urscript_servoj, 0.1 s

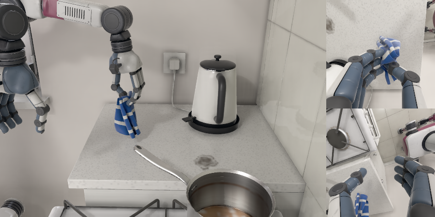R joints 159 38 62 107 129 86 73, 508 -174 1083, 0 0 -100, -96 27 -1, 60, tips 0 -40 145, 23 38 147, 0 38 147, -23 38 147. L joints 151 -15 6 51 6 -73 -2, 726 62 1053, 13 -4 -99, -95 27 -13, 3, tips 0 14 145, 23 -2 145, 0 -6 148, -23 2 146. Torso joints 120. Camera 843 -807 1416, -2 91 -41, 100 2 0
servoj([2.7834, 0.6553, 1.0739, 1.8652, 2.2532, 1.5097, 1.2811]) # right
rq_move(134) # right
set_thumb([0.000, -0.040, 0.145]) # right
set_index([0.023, 0.038, 0.147]) # right
set_middle([0.000, 0.038, 0.147]) # right
set_ring([-0.023, 0.038, 0.147]) # right
servoj([2.6370, -0.2550, 0.1102, 0.8897, 0.1005, -1.2800, -0.0345]) # left
rq_move(250) # left
set_thumb([0.000, 0.014, 0.145]) # left
set_index([0.023, -0.002, 0.145]) # left
set_middle([0.000, -0.006, 0.148]) # left
set_ring([-0.023, 0.002, 0.146]) # left
set_torso([0.120])

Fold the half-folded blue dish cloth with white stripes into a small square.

servoj([2.7821, 0.6552, 1.0734, 1.8662, 2.2529, 1.5085, 1.2816]) # right
set_thumb([0.000, -0.039, 0.145]) # right
set_index([0.023, 0.038, 0.146]) # right
set_ring([-0.023, 0.038, 0.146]) # right
servoj([2.6245, -0.2702, 0.1102, 0.8667, 0.0760, -1.2871, 0.1886]) # left
rq_move(255) # left
set_thumb([0.000, 0.008, 0.142]) # left
set_index([0.023, -0.002, 0.146]) # left
set_middle([0.000, 0.000, 0.145]) # left
set_ring([-0.023, 0.003, 0.145]) # left
